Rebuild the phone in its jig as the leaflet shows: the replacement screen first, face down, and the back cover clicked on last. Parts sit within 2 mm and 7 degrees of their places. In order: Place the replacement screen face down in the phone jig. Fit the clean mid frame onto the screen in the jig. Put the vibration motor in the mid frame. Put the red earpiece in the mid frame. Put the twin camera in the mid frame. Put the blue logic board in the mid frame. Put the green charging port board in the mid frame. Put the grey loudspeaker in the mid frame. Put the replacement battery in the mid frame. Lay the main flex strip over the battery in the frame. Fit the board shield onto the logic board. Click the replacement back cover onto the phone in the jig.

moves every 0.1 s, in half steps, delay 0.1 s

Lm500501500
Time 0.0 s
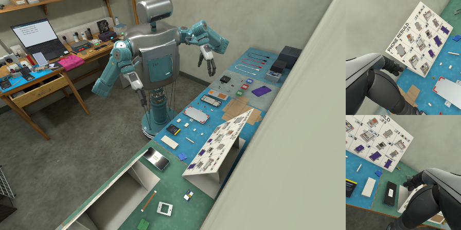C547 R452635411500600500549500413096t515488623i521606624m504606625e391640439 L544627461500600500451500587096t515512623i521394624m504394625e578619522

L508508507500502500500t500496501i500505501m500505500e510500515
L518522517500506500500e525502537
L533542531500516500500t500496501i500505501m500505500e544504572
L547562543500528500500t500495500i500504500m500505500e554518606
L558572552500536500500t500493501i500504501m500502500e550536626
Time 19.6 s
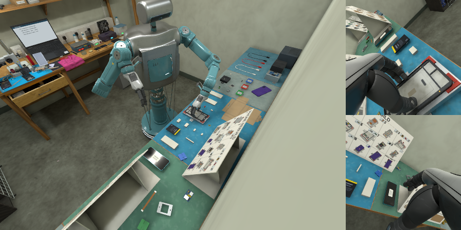C547 R452635411500600500549500413096t515488623i521606624m504606625e391640439 L535700444500600500564500577042t515477624i521422626m504419625e572652530

Lt503473488i500522492m501516496
Lt498521508i501488505m500497503
Lt498524509m500497504
L500506500
L500514500i500495501
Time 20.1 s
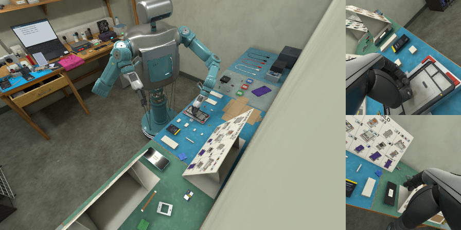C547 R452635411500600500549500413096t515488623i521606624m504606625e391640439 L535700444500600500564500577019t516467623i521435625m504431625e572652530

L498516499
L499514502
L499516502t500501500m500499500
L499514502502500501500t500501500i500497500
L501508503
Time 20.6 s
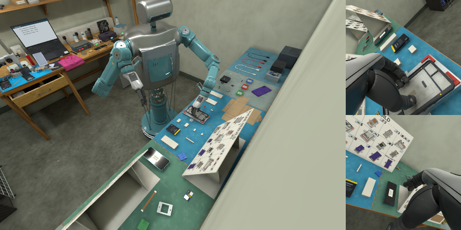C547 R452635411500600500549500413096t515488623i521606624m504606625e391640439 L535701444500600500564500577029t515476624i521432625m504431625e572653530

L501498503
L505480503i500497501
L511462504
L517462503i500501500
L515472502
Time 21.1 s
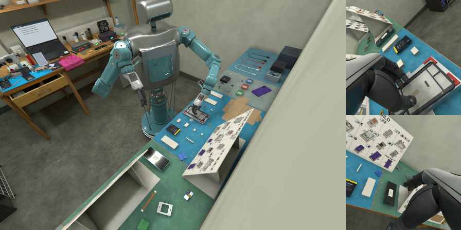C547 R452635411500600500549500413096t515488623i521606624m504606625e391640439 L537696445500600501564500577031t515476624i521429626m504430625e573651530

L511486502
hold
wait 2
Lt500506500i500494500m500494500
Lt500511500i500489500m500489500
Lt500516500i500484500m500485500
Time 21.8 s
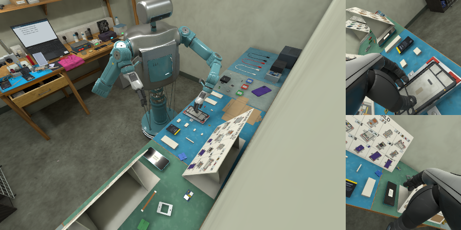C547 R452635411500600500549500413096t515488623i521606624m504606625e391640439 L539694445500600501564500577033t515477624i521429625m504429625e574650531

Lt500518500i500483500m500483500
Lt500517500i500483500m500483500
hold
Lt500506500
hold
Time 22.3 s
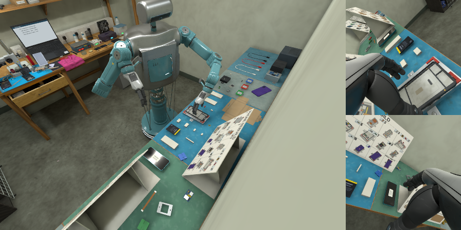C547 R452635411500600500549500413096t515488623i521606624m504606625e391640439 L539694445500600501564500577082t515501624i521404626m504404626e574650530

L497506501t500502500i500498500m500498500
L493518500501502498500
L491528499e494502494
L493536500502502497500
L496532500
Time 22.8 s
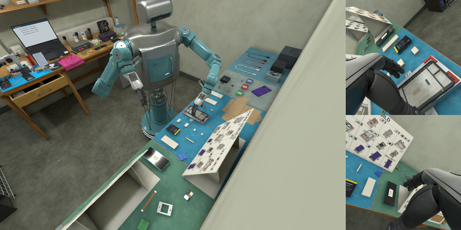C547 R452635411500600500549500413096t515488623i521606624m504606625e391640439 L538697445501600502564498576089t515505624i521401626m504402626e573650530

L497524501
L500512500
hold
hold
Lt500495500i500504500m500505500
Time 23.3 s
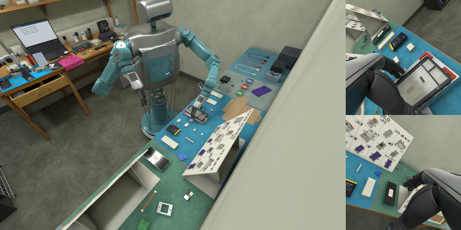C547 R452635411500600500549500413096t515488623i521606624m504606625e391640439 L537702445502600502565498576089t515505624i521401626m504402625e572652530

hold
Lt500496500i500504500
Lt500496500i500504500m500505500
Lt500496500i500504500m500505500
Lt500496500i500504500m500505500
Lt500496500i500504500m500505500
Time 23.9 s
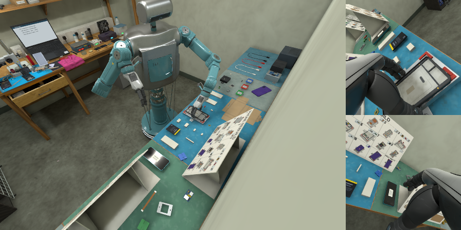C547 R452635411500600500549500413096t515488623i521606624m504606625e391640439 L537702445502600502565498576075t515498624i521408626m504407625e572652530

Lt500496500i500504500m500505500
Lt500501500i499500500m500505500
Lt500497500i500501500m500501500
Lt500494500i500503500
hold
L502500501i500504500m500503500
L501496498500502500500t500495500
L501490498499502502500m500504500
L500486500496500502500
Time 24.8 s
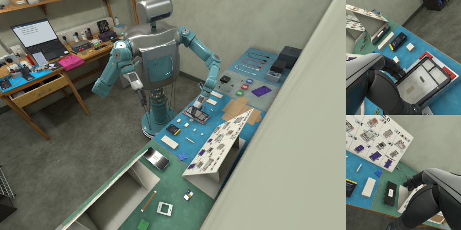C547 R452635411500600500549500413096t515488623i521606624m504606625e391640439 L537702445501600502565498576071t515495624i521410625m504409625e572652530

L500488500
L500494500499500502500
L500498500
hold
hold
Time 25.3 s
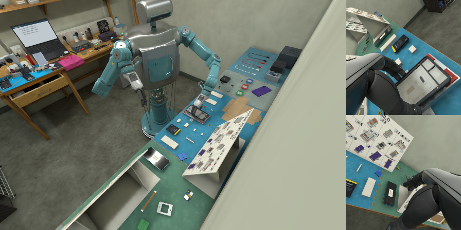C547 R452635411500600500549500413096t515488623i521606624m504606625e391640439 L537700445500600500565500576070t515495624i521410625m504410625e573651531

hold
L497502498500498500500
L494502494
L491504492500496500500
L492506493
hold
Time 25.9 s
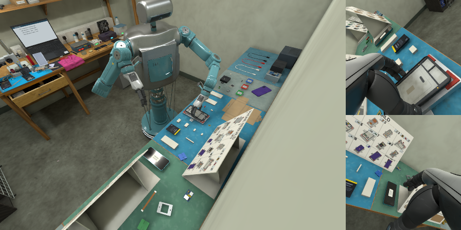C547 R452635411500600500549500413096t515488623i521606624m504606625e391640439 L536700444500600500564500577070t515495624i521410625m504410625e572652530

hold
hold
L502504501
L504508500
L503506499500498500500
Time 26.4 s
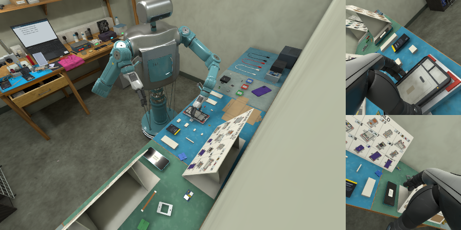C547 R452635411500600500549500413096t515488623i521606624m504606625e391640439 L536702444500600500564500577070t515495624i521410625m504410625e572652530

hold
L500500500
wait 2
L499500502500502500500
L497502501
hold
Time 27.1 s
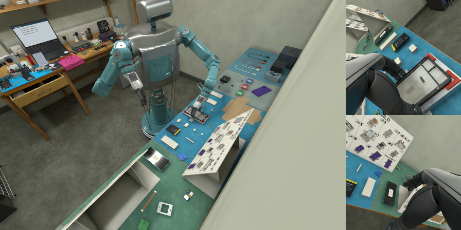C547 R452635411500600500549500413096t515488623i521606624m504606625e391640439 L536702444500600500564500577070t515495624i521410625m504410625e572652530

hold
hold
Lt500497500i500502500m500501500
Lt500499500i500500501m500501500
Lt500501500i500499500m500499500
Lt500502500i500498500m500498500
Lt500502500i500497499m500497500
Lt500502500i500497500m500497500
Lt500502500m500499500
Li500500501
Li500501500
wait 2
L499490502
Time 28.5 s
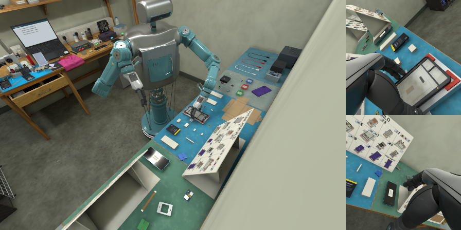C547 R452635411500600500549500413096t515488623i521606624m504606625e391640439 L536702444500600500564500577078t515499624i521407625m504407625e572653530

L498484503t500496500i500503500m500503500
L499488502t500490500i500509500m500509500
L499496502t500487500i500513500m500512500
Lt500487500i500512500m500512500
L500500500t500489500i500512500m500512500
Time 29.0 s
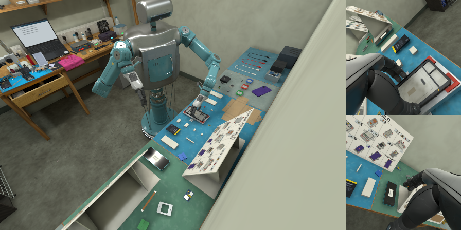C547 R452635411500600500549500413096t515488623i521606624m504606625e391640439 L535700445500600500564500577057t515489624i521418625m504417625e572652530

Lt500490500i500511500m500512500
Lt500492500i500505500m500505500
Lt500498500i500504500m500504500
Lt500498500
Lt501493499i500506499m500503499
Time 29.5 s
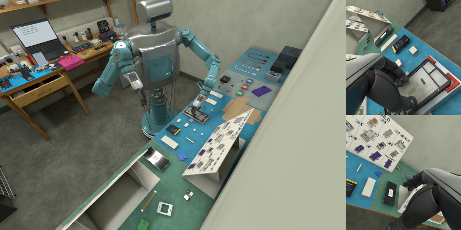C547 R452635411500600500549500413096t515488623i521606624m504606625e391640439 L535700444500600500564500577033t515478624i521430625m504429625e572652530

Lt500499500i500501500m500501500
Lt500494499i500504499m500503500
Lt500502501i500498501m500499501
L500508500m500499500
L500514500
L500516500t500501500i500499500
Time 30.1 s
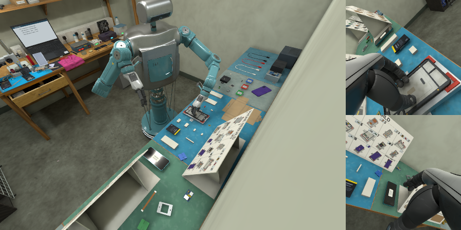C547 R452635411500600500549500413096t515488623i521606624m504606625e391640439 L535701444500600500564500577029t515475625i521431626m504431625e572652530

L500514500
L502514501
L502512501i500498500
L501504503
L501492503
L505476503
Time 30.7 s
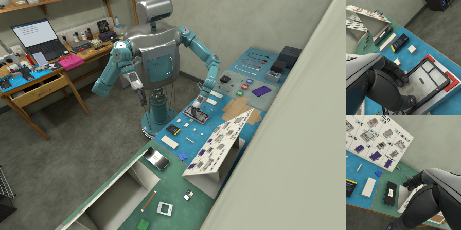C547 R452635411500600500549500413096t515488623i521606624m504606625e391640439 L535702445500600500564500577030t515475624i521431625m504430625e572653530

L512460503
L515462502
L517474503
L511486502i500501500
hold
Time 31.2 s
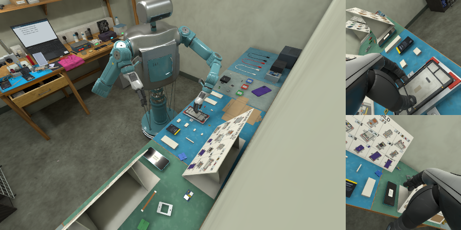C547 R452635411500600500549500413096t515488623i521606624m504606625e391640439 L539694445500600500564500577031t515476624i521430625m504430625e574649531

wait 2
Lt500501500i500498500m500501500
Lt500509501i499489502m500508496
Lt500521502i497476502m501519479
Lt500530500i495471499m502524460
Lt500527497i495476496m501516459
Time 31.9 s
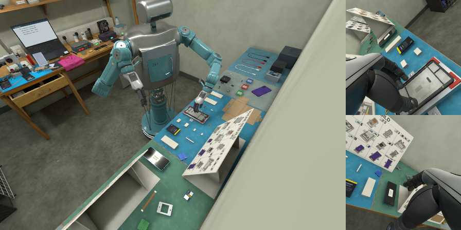C547 R452635411500600500549500413096t515488623i521606624m504606625e391640439 L539693445500600500564500577041t515485626i520418628m505441618e574649531

Lm501504476
Lm501502491
Lm500500495
hold
hold
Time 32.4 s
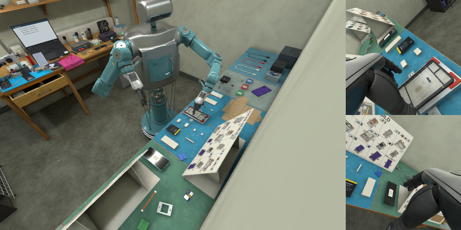C547 R452635411500600500549500413096t515488623i521606624m504606625e391640439 L539693445500600500564500577071t515512623i515395624m506457577e574649531

hold
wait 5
L506498517500488500500t500490501i500505501
L513496538500474500500t500485501i500510501
L521496556500458500500t500485498i500513501
L524498567500446500500t500488492i500509498
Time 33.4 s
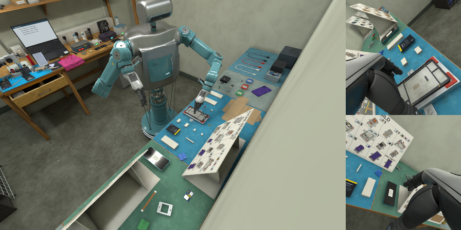C547 R452635411500600500549500413096t515488623i521606624m504606625e391640439 L540693449500600500556500583059t515503624i515401626m506456574e577649535

L522500570500440500500t501487484i500509490
L521500568502440501500t501490486i501512483
L521504568502440501500t501490490i501511485
L521510568500438500500t501489496i501510492
L515522562500438500500t501489499i501510498
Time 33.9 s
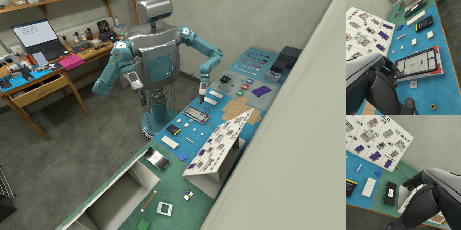C547 R452635411500600500549500413096t515488623i521606624m504606625e391640439 L546693467500600500506500600029t516483608i516422610m506456574e582651555

L508536551502444501500t501490499i501511499e490524529
L499544525502462501500i501506500e486526508
L492544502501480498500t500497500i500505500e483526493
L492528493t500500501i500501500e487518490
Lt499501499i501507498m500500499
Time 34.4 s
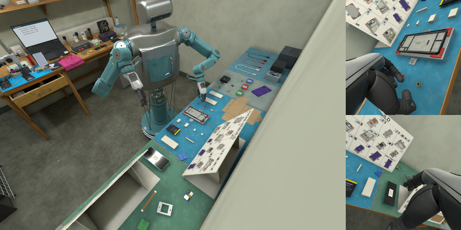C547 R452635411500600500549500413096t515488623i521606624m504606625e391640439 L547702477500600500465500594010t518470606i517434608m506456574e580658561

Lt500502500i501503500m501500500
Lt500499499i500501499
Lt501491497i501507497m500500499
Lt500498500i499500500m500500501
L498500499t500497499i500503499m499500500
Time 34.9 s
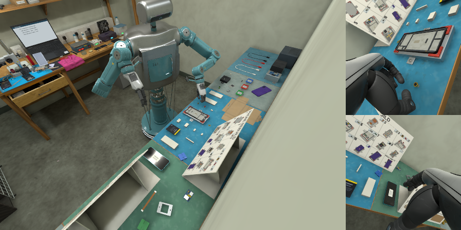C547 R452635411500600500549500413096t515488623i521606624m504606625e391640439 L547703477500600500465500594006t517468605i518439606m507456574e579658561

L492506493t500503502i499496502m500500501
L485512489499500502500t500502501
L486518488
L490522490
L492520493
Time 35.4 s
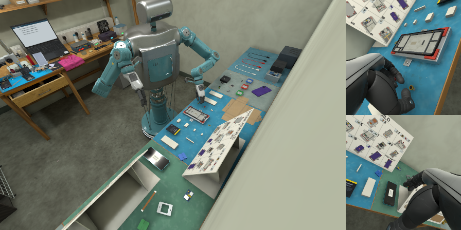C547 R452635411500600500549500413096t515488623i521606624m504606625e391640439 L544705475500600500465500594006t518468606i518438608m506456574e577661559

L497514498
hold
hold
hold
Lt500495500i501505500
hold
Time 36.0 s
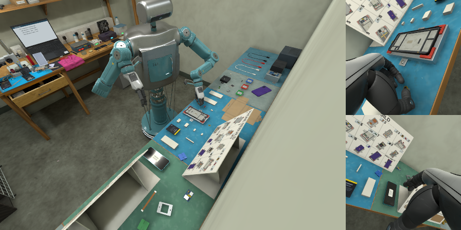C547 R452635411500600500549500413096t515488623i521606624m504606625e391640439 L543708474500600500465500594006t517468606i518437608m506456574e576662558

Li501505500
Li500505500
Li500505500
Lt500503500i500501500
Lt500501499i500501499m500500499
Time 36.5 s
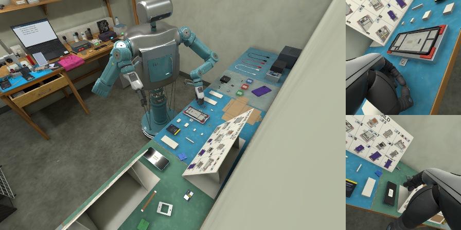C547 R452635411500600500549500413096t515488623i521606624m504606625e391640439 L543708474500600500465500594000t517464607i518444609m507456574e576662558

Lt500500499i500502499m500500498
L500498500t500498499m500500497
L500492500t500500501i500501500m500500501
L500486500t500499500i500501499m500500501
L500480500m499500500
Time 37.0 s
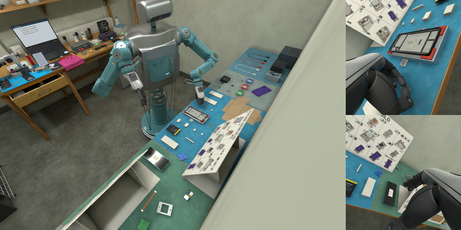C547 R452635411500600500549500413096t515488623i521606624m504606625e391640439 L543707474500600500465500594000t517465607i519445608m507457573e576662558

L500476500t500498499i500502499m500500498
L500472500502500501500m500500498
L500476500m500500498
hold
hold
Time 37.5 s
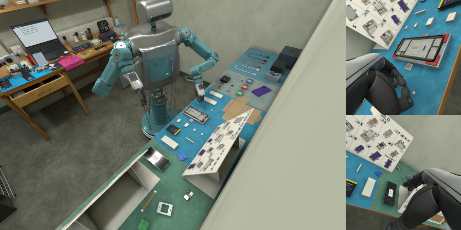C547 R452635411500600500549500413096t515488623i521606624m504606625e391640439 L543701474499600500465499594000t517465607i519446608m506456571e577660557

hold
L499496486
L502490469
L507488444
L510492427
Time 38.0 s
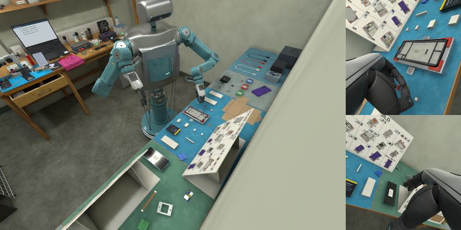C547 R452635411500600500549500413096t515488623i521606624m504606625e391640439 L544700469499600501465499594000t517465607i519446608m506456570e577660554

L511498414
L510504411e478494434
L511512416e477492440
L511518430
L507524456
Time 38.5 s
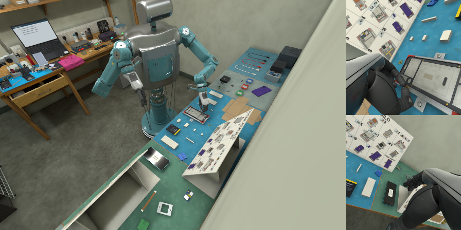C547 R452635411500600500549500413096t515488623i521606624m504606625e391640439 L547701447499600501465498594000t517465607i519446608m506456570e571659537

L502524480
L501516494
hold
L500500500498500499500
hold
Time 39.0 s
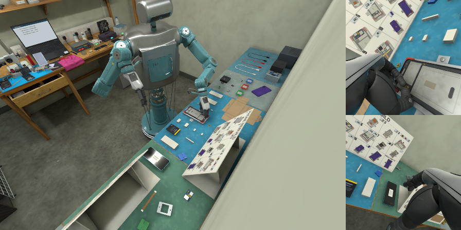C547 R452635411500600500549500413096t515488623i521606624m504606625e391640439 L548705443499600501465499594000t517465607i519446608m506456570e568660533

hold
L503504499
L503506499
L501504498
hold
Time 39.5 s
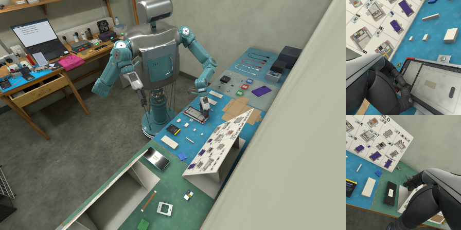C547 R452635411500600500549500413096t515488623i521606624m504606625e391640439 L548705443499600500465500594000t517465606i519446608m506456570e568660533

hold
Li500501500
Lt500499500
Lt500501500i500499500
Lt500502500i500498500
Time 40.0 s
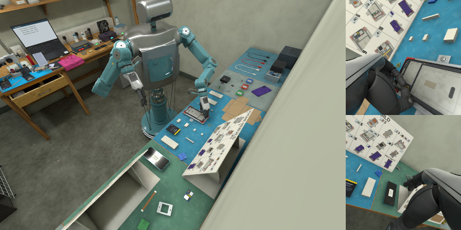C547 R452635411500600500549500413096t515488623i521606624m504606625e391640439 L548705443500600500465500594000t517465606i519446608m506456570e568660533

Lt500503500i500497500
Lt500503501i499497500
hold
Lt500502501i500499500
L500500500t500505501i500497500
L500494500t500508500i499493499m500500502
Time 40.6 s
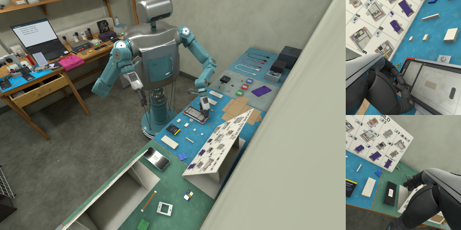C547 R452635411500600500549500413096t515488623i521606624m504606625e391640439 L548705442500600500465500594004t517468606i518442608m506456570e568660533

L501484503
L505470507t500502500m500500502
L508462514t501497500i500499500m500500502
L508468518t501496500m500500502
L508478518
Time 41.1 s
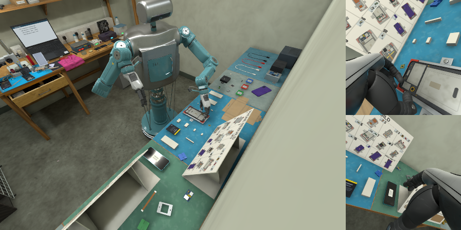C547 R452635411500600500549500413096t515488623i521606624m504606625e391640439 L549700444500600500465500594013t517474607i518435607m506457573e570659534

L506490510
L502498504t500499500
hold
hold
L508496509500516500500
L514494520500534500500
